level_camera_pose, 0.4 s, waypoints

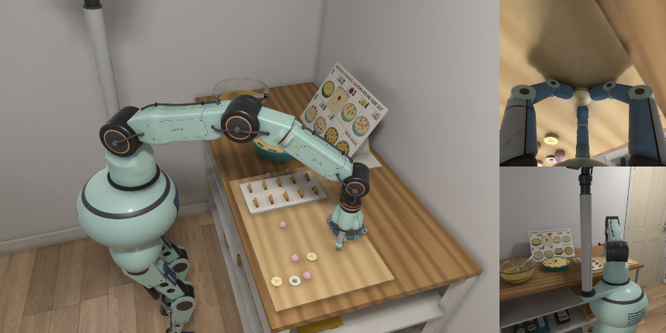R 289 910 743, 1 100 0, 57 0 -82, 27, tips 0 -24 130, 17 10 129, -18 10 129. Base. Camera 921, 0 63 77, 100 0 0
R572727436501600500557500418027t500500500i500500500m500500500 B500500500

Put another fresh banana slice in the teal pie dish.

R572727436501600500557500418026t500499502i500500502m501500502
